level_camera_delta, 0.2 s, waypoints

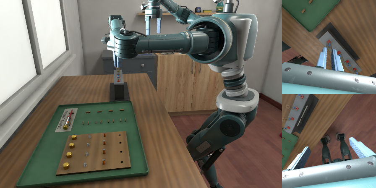R 71 111 1210, 0 100 0, 55 0 84, 110. L -120 256 1034, 0 100 0, -67 0 74, 14. Base. Camera 442, 0 38 93, 100 0 0

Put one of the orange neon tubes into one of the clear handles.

L500493499500500500507
